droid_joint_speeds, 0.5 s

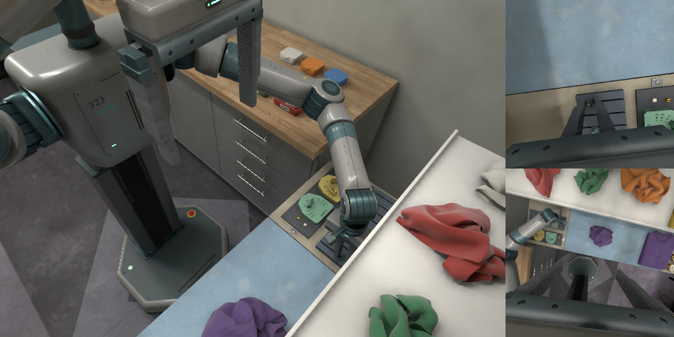R joints 130 16 -82 76 -55 115 -109, 520 -55 650, 0 0 -100, 0 -100 0, 128. L joints 70 32 -82 79 70 -79 -47, 710 214 42, 9 -1 -100, -99 7 -9, 24. Torso joints 783. Base. Camera 750 -243 914, -41 48 -77, 76 65 0

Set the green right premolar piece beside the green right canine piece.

[0.00, 0.00, 0.00, 0.00, 0.00, 0.00, 0.00, 0.00, -0.01, -0.01, 0.00, -0.01, -0.01, 0.01, 0.00, 0.81, 0.000, 0.000, 0.000, 0.000]
